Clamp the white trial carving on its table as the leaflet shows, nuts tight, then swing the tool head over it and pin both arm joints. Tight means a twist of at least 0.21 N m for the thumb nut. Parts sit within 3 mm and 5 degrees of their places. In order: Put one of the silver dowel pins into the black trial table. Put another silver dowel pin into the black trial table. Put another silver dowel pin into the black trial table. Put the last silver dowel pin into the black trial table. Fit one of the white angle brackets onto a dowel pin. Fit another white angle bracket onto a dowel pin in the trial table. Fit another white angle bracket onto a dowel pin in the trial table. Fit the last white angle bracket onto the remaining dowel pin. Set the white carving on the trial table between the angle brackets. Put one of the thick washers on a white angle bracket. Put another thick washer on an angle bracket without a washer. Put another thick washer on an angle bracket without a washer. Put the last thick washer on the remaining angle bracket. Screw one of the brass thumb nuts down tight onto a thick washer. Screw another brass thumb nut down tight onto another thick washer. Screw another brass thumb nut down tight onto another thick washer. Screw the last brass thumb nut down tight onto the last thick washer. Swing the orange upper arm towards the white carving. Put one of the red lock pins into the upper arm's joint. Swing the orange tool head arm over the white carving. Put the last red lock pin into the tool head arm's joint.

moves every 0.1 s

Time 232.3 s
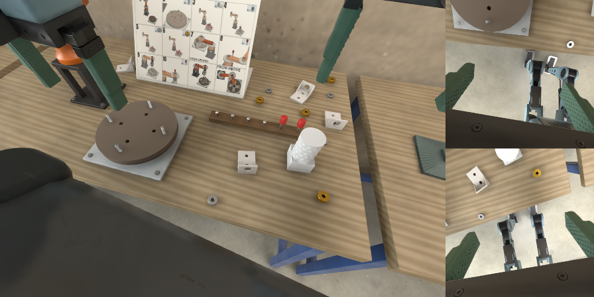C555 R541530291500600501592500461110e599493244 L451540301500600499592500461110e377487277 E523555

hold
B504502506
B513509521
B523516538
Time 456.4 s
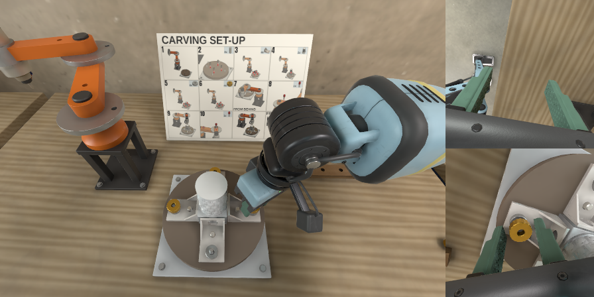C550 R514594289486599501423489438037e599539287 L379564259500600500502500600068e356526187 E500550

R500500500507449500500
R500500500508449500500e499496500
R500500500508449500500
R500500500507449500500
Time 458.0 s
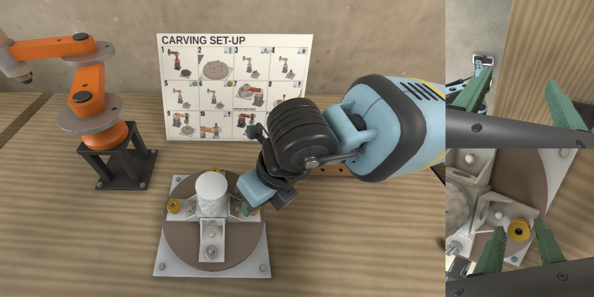C550 R514594290486599501577510563037e599537287 L379564259500600500502500600068e356526187 E500550

R500500500508449500500
R500500500507453500500
R500500500504471500500
R500500500501490500500
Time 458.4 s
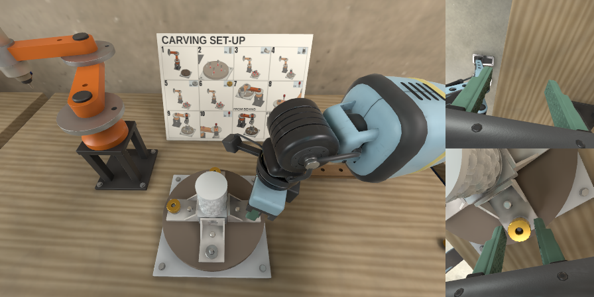C550 R514594289486599501533504594037e599537287 L379564259500600500502500600068e356526187 E500550

hold
hold
R500500500500500500463
hold
hold
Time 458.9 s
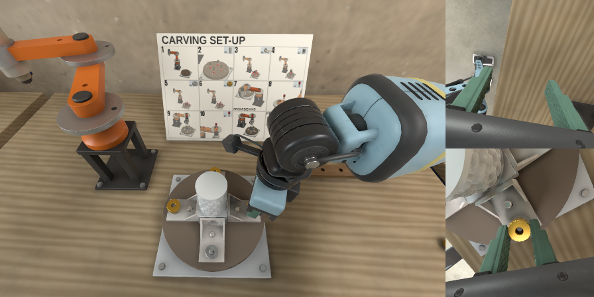C550 R514594289486599501532504595026e599537287 L379564259500600500502500600068e356526187 E500550

hold
R500500500500504500500
R500500500497522500500e500497500
R500500500494542500500
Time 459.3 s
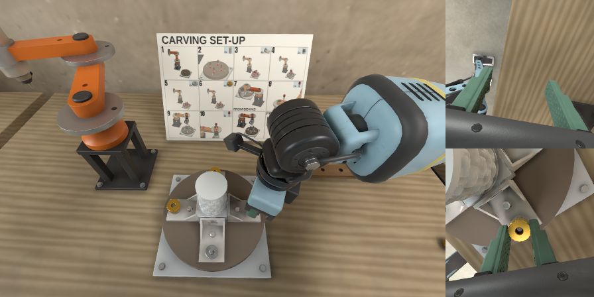C550 R514594289486599502546505589026e599536287 L379564259500600500502500600068e356526187 E500550

R500500501492551500500
R500500501492552501500
R500500501492552501500e502500499
R500500501492553501500
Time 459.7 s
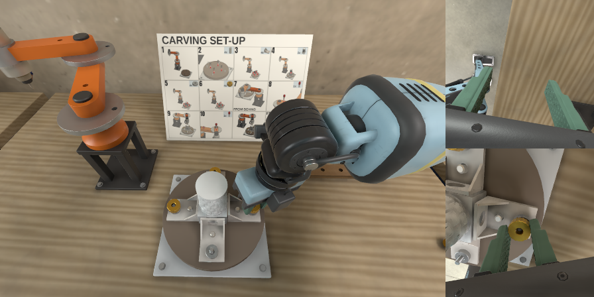C550 R514594290487599501595512530027e598537288 L379565260500600500502500600068e356526187 E500550

R501500501492553501500
R501500501493552501500e503501499
R501500501493552501500
R501501501492553500500
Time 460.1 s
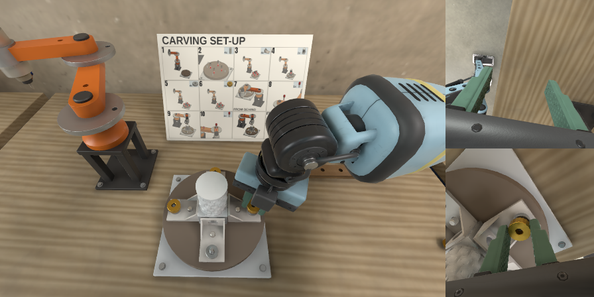C550 R514594290486599501587513452026e599537288 L379565259500600500502500600068e356526187 E500550

R501501501492553500500e500501500
R501501500493552500500
R501501500493552500500
R501501500493552500500e502501499
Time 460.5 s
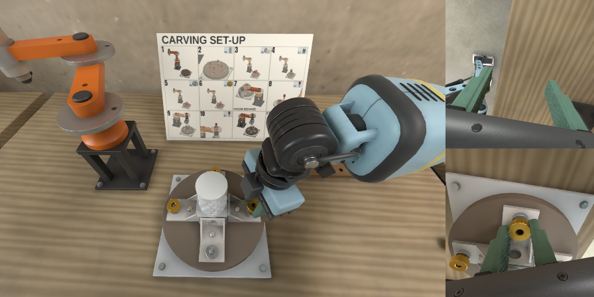C550 R514594289486599501526504403026e599538287 L379564259500600500502500600068e356526187 E500550

R501501500493552500500
R501500500492552500500
R501500500491553500500e502501500
R501500500491553500500
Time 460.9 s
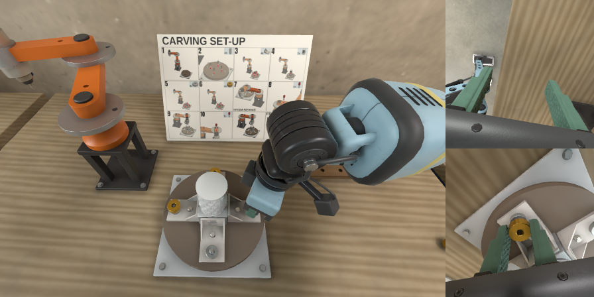C550 R514594290486599501449494414026e599539287 L379565259500600500502500600068e356526187 E500550

R501500500492552500500
R501500500492552501500e501500499
R501500500492553501500
R501500500492552501500
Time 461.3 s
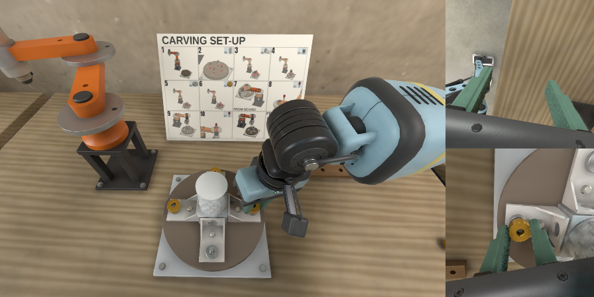C550 R514594290486599501403487478027e599539287 L379565259500600500502500600068e356526187 E500550

R501500500492552500500
R501500500492552500500e500500500
R501500500492552500500
R501500500493552500500
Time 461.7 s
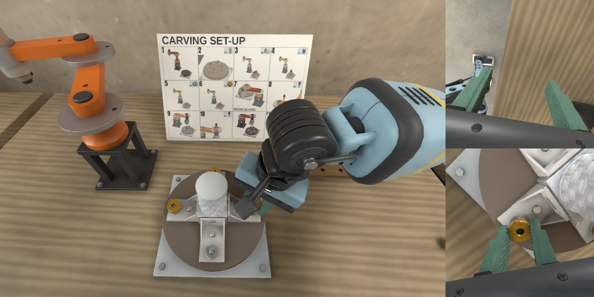C550 R514594290486599501417488554026e599540287 L379565259500600500502500600068e356526187 E500550

R501500500493553500500e501501500
R501500500493549500500
R501500500496530500500
hold
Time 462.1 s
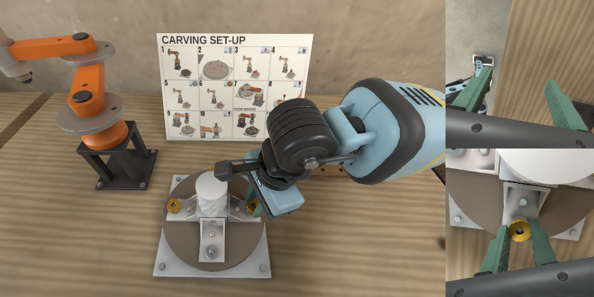C550 R514594290486599501468494595026e599541287 L379564259500600500502500600068e356526187 E500550

hold
R501501500499500500500
hold
R501501500500500500512
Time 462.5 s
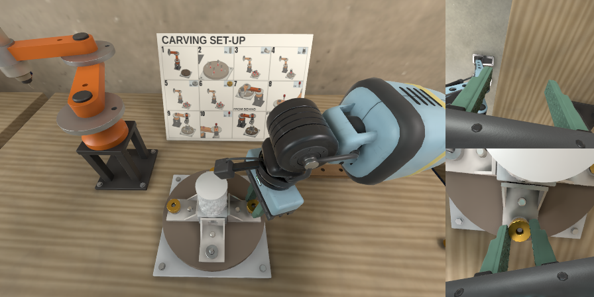C550 R514594290486599501469495595026e599541287 L379564259500600500502500600068e356526187 E500550

hold
R500500500
hold
R500499500501496500500
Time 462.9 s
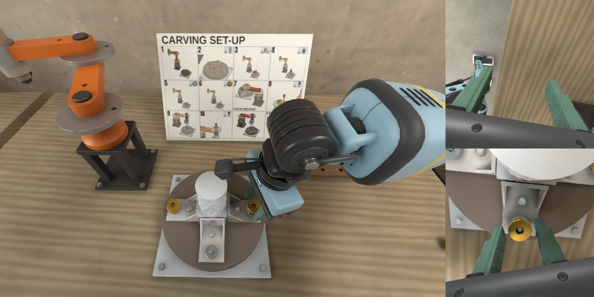C550 R514594290486599501469495595038e599541287 L379564259500600500502500600068e356526187 E500550

R500500500503478500500
R500500500506459500500e500497500
R500500500507451500500
R500500500507449500500
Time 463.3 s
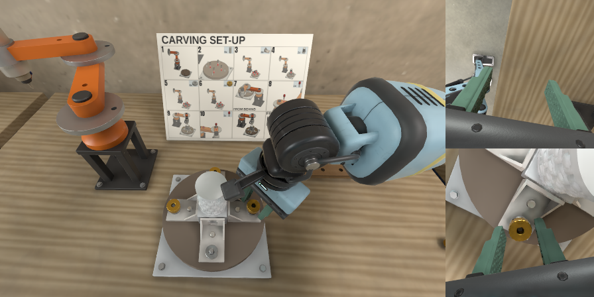C550 R514594290486599501426489567038e599540287 L379564259500600500502500600068e356526187 E500550

R500500500507449500500e500497500
R500500500508449500500
R500500500508449500500
R500500500507449500500
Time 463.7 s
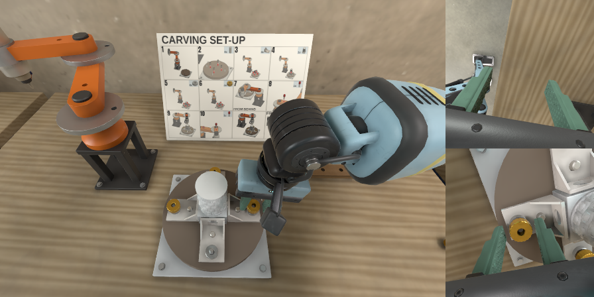C550 R514594289486599501401486494038e599539287 L379564259500600500502500600068e356526187 E500550

R500500500507450500500e499496500
R500500500507449500500
R500500500507449500500
R500500500508449500500
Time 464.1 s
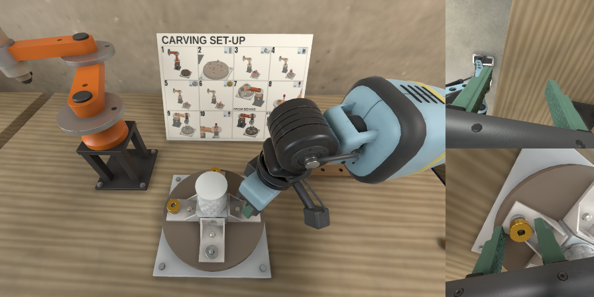C550 R514594290486599500434491426038e599539287 L379564259500600500502500600068e356526187 E500550

R500500500508449500500e500497500
R500500500507449500500
R500500500507449500500
R500500500507449500500e500497500
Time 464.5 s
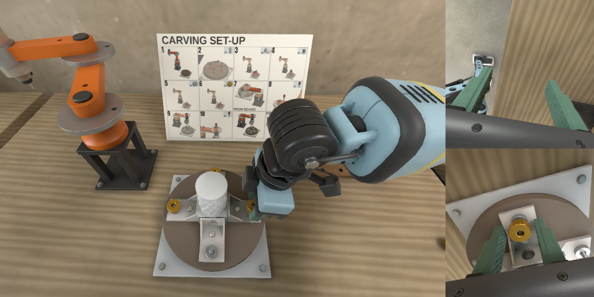C550 R514594290486599500505501400038e599539287 L379565259500600500502500600068e356526187 E500550

R500500500508449500500
R500500500508449500500
R500500500507449499500
R500500500507449499500e499497501
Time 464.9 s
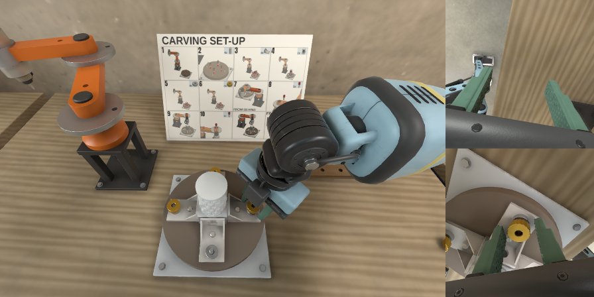C550 R514594290486599501574511433038e599538287 L379565260500600500502500600068e356526187 E500550

R500500500507449500500
R500500500507450500500
R500500500507450500500e500498500
R500500500507449500500
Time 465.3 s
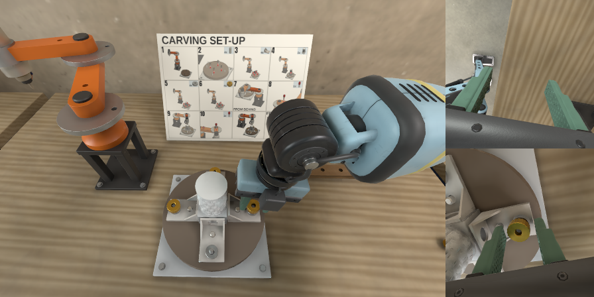C550 R514594290486599501599514505038e599537287 L379564259500600500502500600068e356526187 E500550

R500500500507449500500
R500500500507449500500e500498500
R500500500507449500500
R500500500507452500500
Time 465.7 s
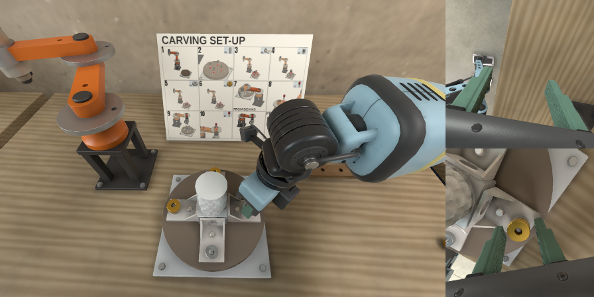C550 R514594290486599501566509574038e599537287 L379565259500600500502500600068e356526187 E500550

R500500500505471500500
R500500500502490500500
hold
hold
R500500500500500500463
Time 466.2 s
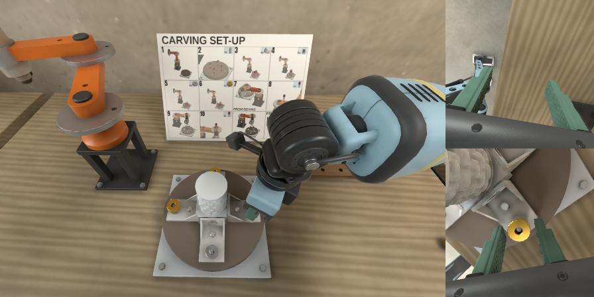C550 R514594290486599501544505589038e599537287 L379564259500600500502500600068e356526187 E500550

hold
hold
hold
R500500501499504500500
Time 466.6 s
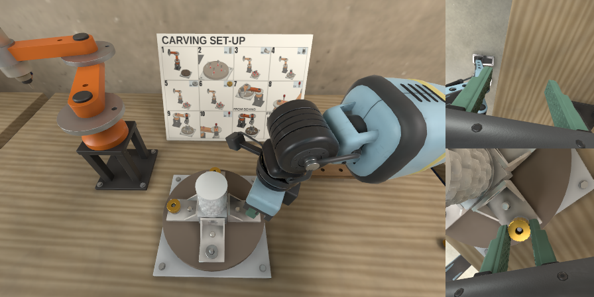C550 R514594289486599501544505590026e599537287 L379565259500600500502500600068e356526187 E500550

R500500501497522500500e500497500
R500500501494541500500
R500500501492550500500
R500500501492552500500
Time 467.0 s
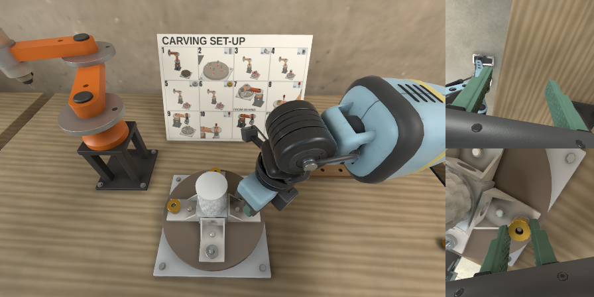C550 R514595290487599501582510556026e598537288 L379565260500600500502500600068e356526188 E500550

R500500501493552501500e500500500
R501500501493552501500
R501500501492552501500
R501500501492552501500e501501499
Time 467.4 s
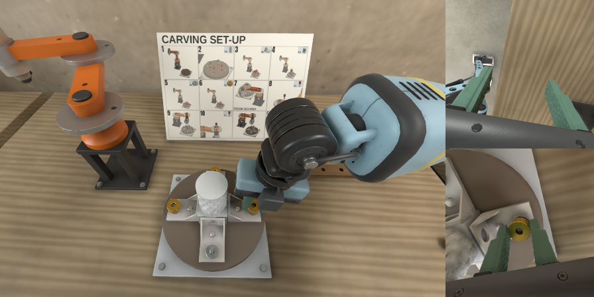C550 R514594289487599501597513481027e599537288 L379564259500600500502500600068e356526187 E500550

R501500501493552501500
R501500501493552500500
R501500501493552500500
R501501501493552500500e502499499
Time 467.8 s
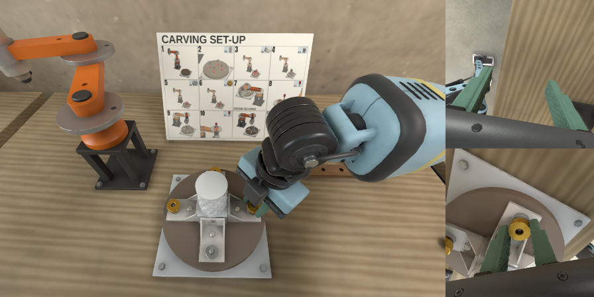C550 R514594289486599500555508417026e599538287 L379564259500600500502500600068e356526187 E500550

R501501500493552500500
R501501500493552500500
R501501500493551500500
R501500500492551500500e501500500
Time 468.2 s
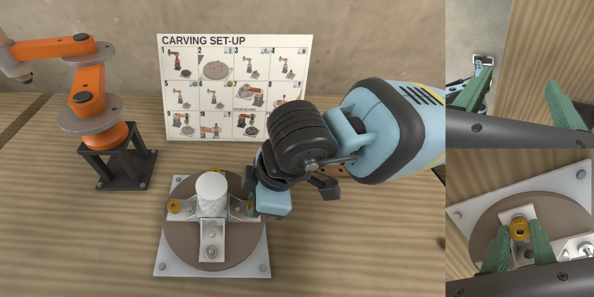C550 R514594290486599502480499402026e599539287 L379565259500600500502500600068e356526187 E500550

R501500500491551500500
R501500500492551500500
R501500500492551500500e500501500
R501500500492551501500
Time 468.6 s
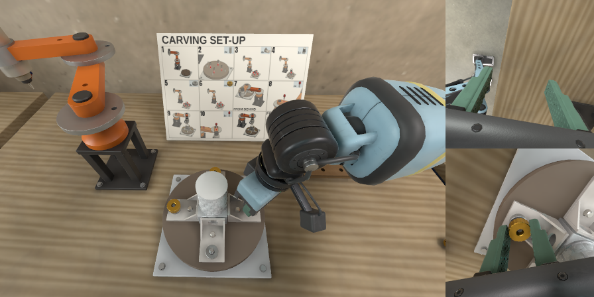C550 R514594290486599502417490445026e599539287 L379564259500600500502500600068e356526187 E500550

R501500500492551501500
R501500500492551501500e501501499
R501500500492551501500
R501500500492551500500
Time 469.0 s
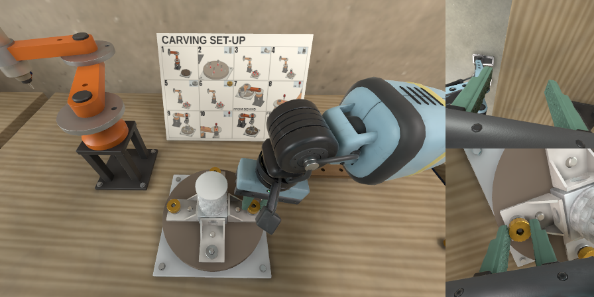C550 R514594290486599501403486520027e599540287 L379564259500600500502500600068e356526187 E500550

R501500500492551500500
R501500500493551500500e500499500
R501500500493551500500
R501500500493548500500
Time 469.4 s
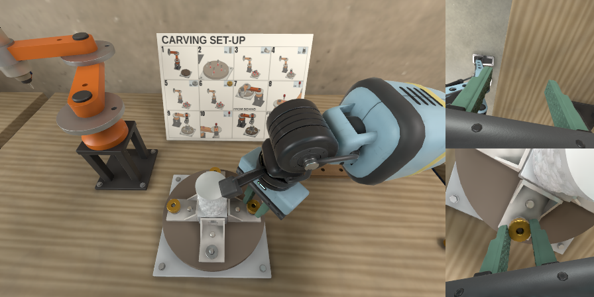C550 R514594290486599501445491583026e599540287 L379564259500600500502500600068e356526187 E500550

R501500500496530500500
hold
hold
hold
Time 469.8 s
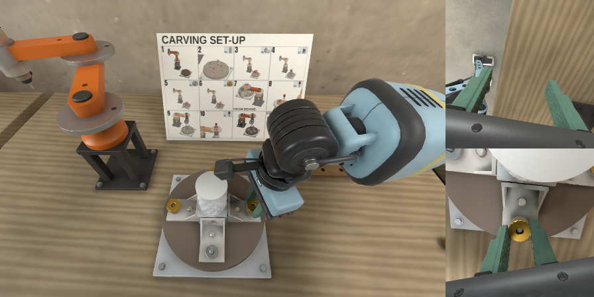C550 R514594290486599501469494595026e599541287 L379564259500600500502500600068e356526187 E500550

R501501500500500500512
hold
R500500500
hold
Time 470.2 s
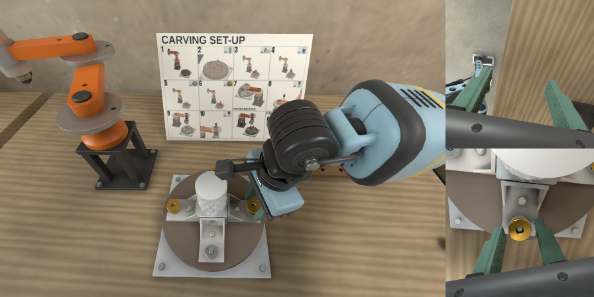C550 R514594290486599501469494595038e599541287 L379564259500600500502500600068e356526187 E500550

R499500500501488500500
R500500500504467500500e500496500
R500500500507453500500
R500500500508450500500
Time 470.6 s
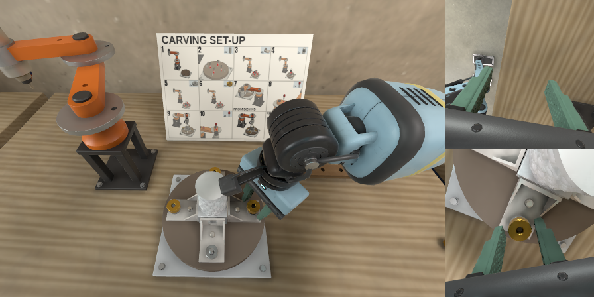C550 R514594290486599501433490573038e599540287 L379564259500600500502500600068e356526187 E500550

R500500500507449500500
R500500500507449500500e500496500
R500500500508449500500
R500500500508449500500
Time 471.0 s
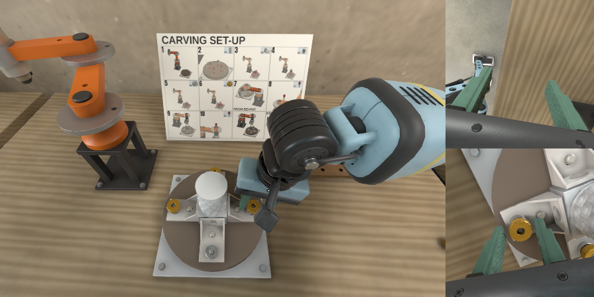C550 R514594290486599501401486504038e599539287 L379564259500600500502500600068e356526187 E500550

R500500500507450500500
R500500500507449500500e500497500
R500500500507449500500
R500500500508449500500
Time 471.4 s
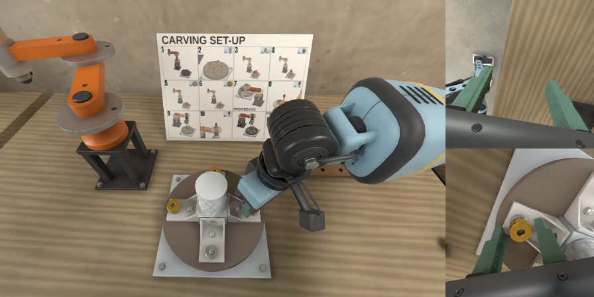C550 R514594290486599501427490432038e599539287 L379564259500600500502500600068e356526187 E500550

R500500500508449500500
R500500500507449500500e500496500
R500500500507449500500
R500499500508449500500
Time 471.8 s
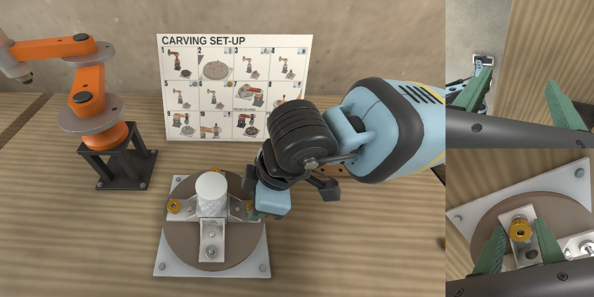C550 R514595290486599501496500400038e599538287 L379565260500600500502500600068e356526187 E500550

R500500500507449500500
R500500500507449499500e499497501
R500500500507449500500
R500500500507449500500
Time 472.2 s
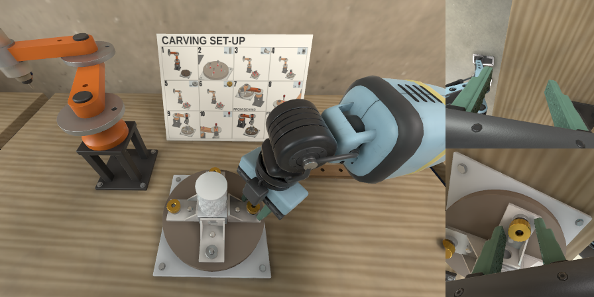C550 R514594290486599500567510427038e599538287 L379565259500600500502500600068e356526187 E500550

R500500500507450500500e501497500
R500500500508449500500
R500500500508449500500
R500500500507449500500
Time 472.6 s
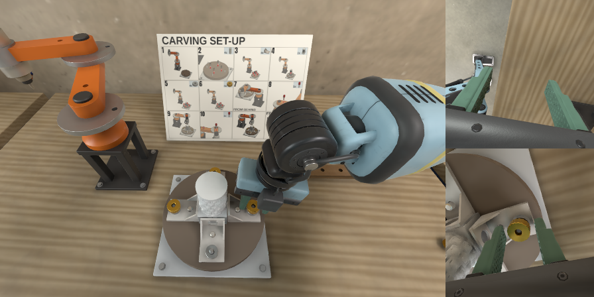C550 R514595290486599501599514496038e599537287 L379565260500600500502500600068e356526187 E500550

R500500500507449500500e500497500
R500500500507449500500
R500500500507449499500
R500500500508449499500
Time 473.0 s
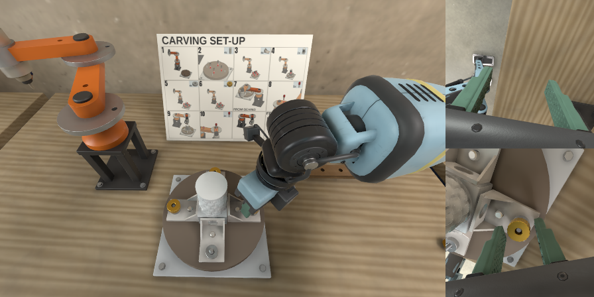C550 R514595290486599501573510568038e599537287 L379565259500600500502500600068e356526187 E500550

R500500500506461500500e500497500
R500500500502482500500
hold
R500500500500500500500
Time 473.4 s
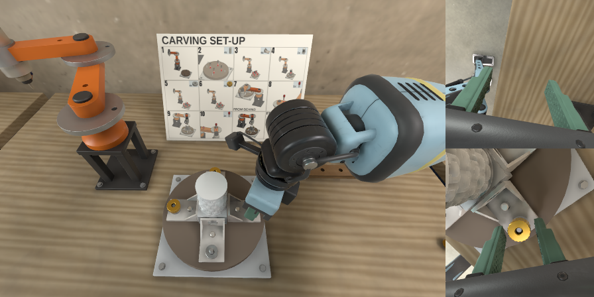C550 R514595290486599501544505589038e599536287 L379565259500600500502500600068e356526187 E500550

hold
R500500500500500500463
hold
hold
hold
